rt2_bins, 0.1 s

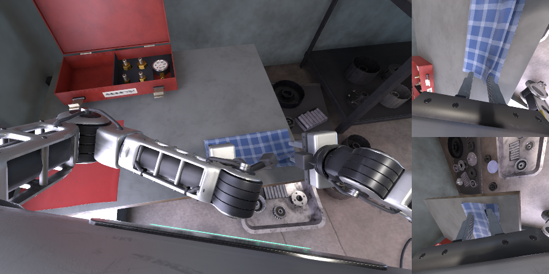R 359 -186 35, 55 17 -82, -79 -22 -58, 30. L 302 10 34, 55 17 -82, -79 -22 -57, 31. Base. Head 8 60. Camera 106 9 496, 50 7 -87, 14 -99 0

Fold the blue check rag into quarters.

0 128 128 129 128 130 128 144 128 128 129 127 130 128 161 128 128 128 128 128
